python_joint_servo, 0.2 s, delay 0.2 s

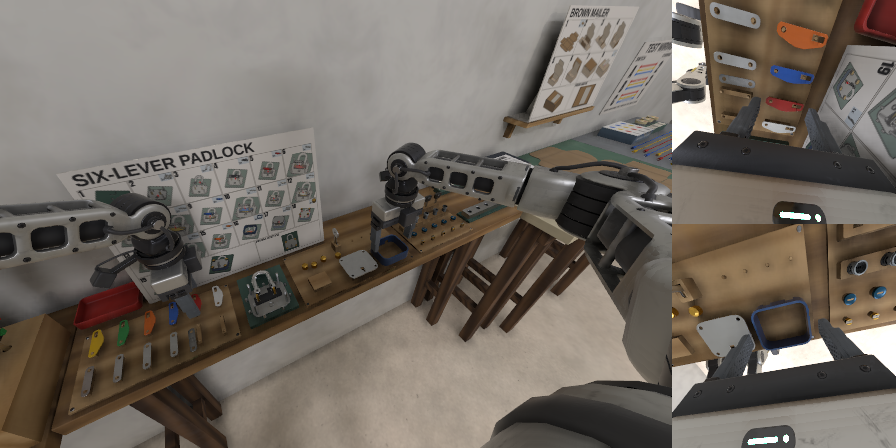R joints 66 58 -74 86 -102 85 -157, 476 -356 55, 0 0 -100, 6 -100 0, 91. L joints 95 18 -120 75 -77 64 -35, 514 104 43, 0 0 -100, 100 5 0, 63. Torso joints 404. Base. Camera 117 -36 487, 70 -32 -64, -42 -91 0
right.servo_j([1.158, 1.019, -1.294, 1.504, -1.782, 1.477, -2.734])
right.gripper.move(0.091)
left.servo_j([1.657, 0.317, -2.093, 1.301, -1.340, 1.120, -0.609])
left.gripper.move(0.063)
torso.move(0.404)
base.move(0.000, 0.000, 0.000)

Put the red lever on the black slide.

left.servo_j([1.631, 0.307, -2.097, 1.274, -1.348, 1.106, -0.611])
